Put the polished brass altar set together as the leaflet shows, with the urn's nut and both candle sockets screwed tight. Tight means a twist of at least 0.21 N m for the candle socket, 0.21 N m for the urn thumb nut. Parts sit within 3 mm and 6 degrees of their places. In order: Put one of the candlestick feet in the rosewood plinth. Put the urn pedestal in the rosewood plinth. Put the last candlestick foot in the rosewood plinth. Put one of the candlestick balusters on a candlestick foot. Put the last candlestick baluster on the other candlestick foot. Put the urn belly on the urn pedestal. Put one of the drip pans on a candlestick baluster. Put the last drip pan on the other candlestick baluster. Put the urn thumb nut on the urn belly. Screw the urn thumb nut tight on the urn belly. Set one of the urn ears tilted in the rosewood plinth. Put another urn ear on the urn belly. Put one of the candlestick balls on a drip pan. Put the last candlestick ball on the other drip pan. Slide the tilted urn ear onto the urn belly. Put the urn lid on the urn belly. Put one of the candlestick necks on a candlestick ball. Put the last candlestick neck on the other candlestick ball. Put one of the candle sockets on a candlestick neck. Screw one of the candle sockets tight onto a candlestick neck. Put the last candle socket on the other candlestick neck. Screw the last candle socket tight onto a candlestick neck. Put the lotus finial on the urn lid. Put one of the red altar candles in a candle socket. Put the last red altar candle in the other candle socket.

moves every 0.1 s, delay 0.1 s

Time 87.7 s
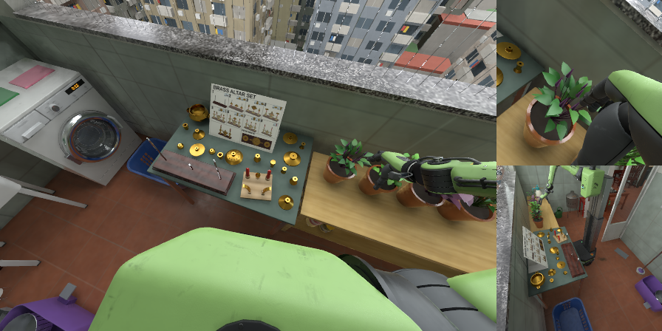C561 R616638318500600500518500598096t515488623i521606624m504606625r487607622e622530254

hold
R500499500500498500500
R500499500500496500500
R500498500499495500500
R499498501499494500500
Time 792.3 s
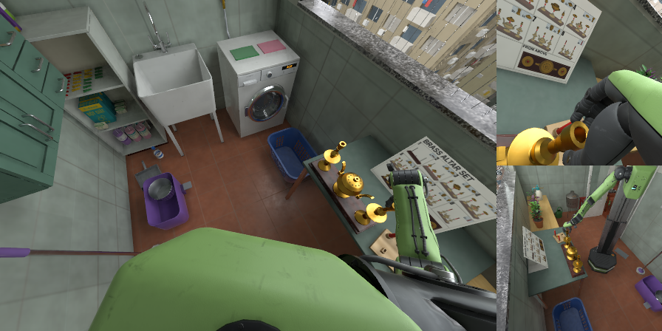C561 R651669295500599484599498490031t515524624i524570625m506570625r490540566e597613237

R498501502491471499500t500503500m501500500
Rt500503500i500495500
R499500501501503500500t500504500i499500500
R500500500505515501500t501513497i499493498m499491497r500500499
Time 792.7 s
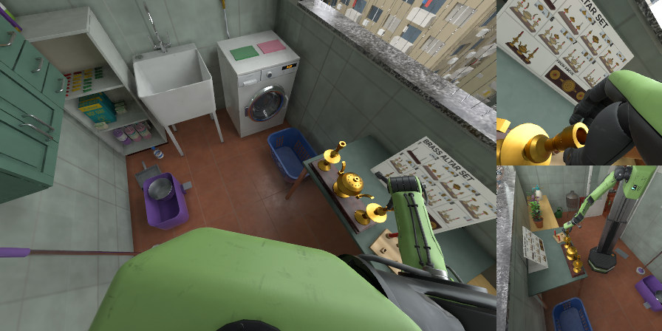C561 R651670295508596475597498523028t515526624i524568626m507570626r490540566e598612231

R501500500508525501500t503526491i498486495m499484494r500500497
R501500498510532500500t504529489i498483495m499482493
R500499498511537499500t505530488m499482493r500500497
R500499497511539498500t505533485i497482494m499480492r500500497
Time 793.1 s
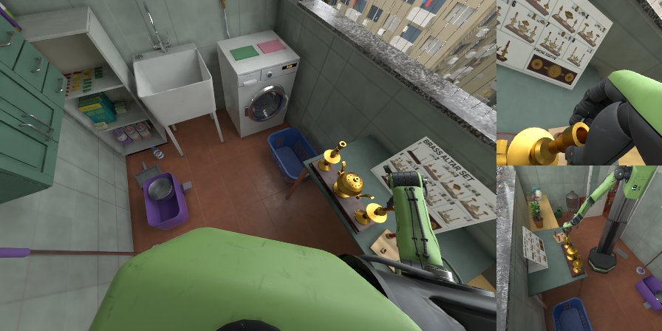C561 R651670295500599486599498485023t514528624i524566625m506568625r490540563e597613236

R499499497509540497500t506535484i497481493m499479491
R499499498507541497500t506538481i497479492m500478490r500500497
R498500498505541498500r500501497
R498500499502541498500i496479492m500479491
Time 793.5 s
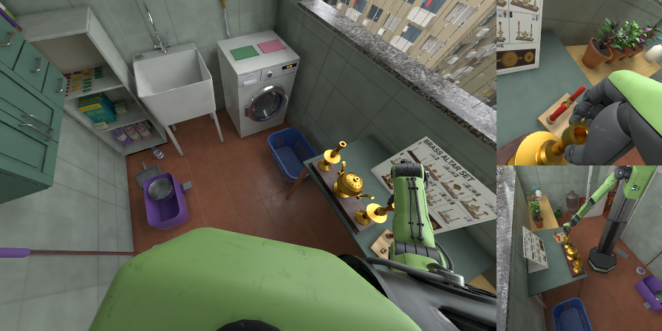C561 R651670295499600499574500433023t515529624i525566625m506567625r490541560e596612245

R498500500500538499500t503523492i497488496m499487496r500500499
R498500500499532500500t501502500i499499500m499499500r500499502
R497499500499523500500t501499500i500502500m499501500
R497499500499513500500t501498500i500503500m499502500
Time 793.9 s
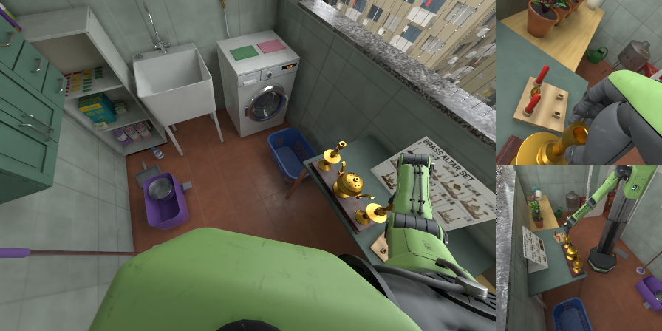C561 R651670295500600500533500406025t514527624i526567625m507568625r490541559e596606261

R498500500500503500500t501497500i499503500m499503500
R499500500501492500500t501493500i499505500m500506500r500500501
R500500499501479500500i498505500m500504500r500500503
R501500499501464500500t500496500m500501500r500500504
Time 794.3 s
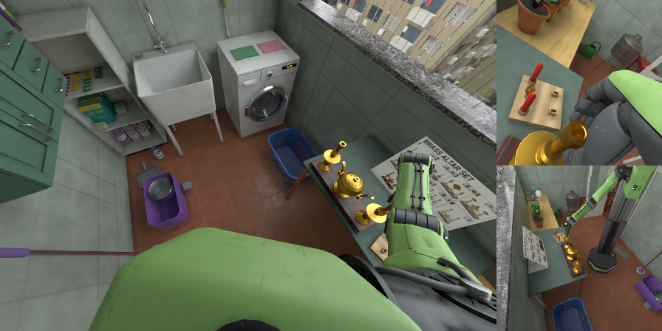C561 R650670295500600500534500406035t515523624i525572626m506573625r490540561e597605263

R501500499500453501500i499500500m500499500r500500504
R501499500496447503500r500500503
R500500502491445504500t500505500i500494500m500496500
R500501504487445504500t500504500
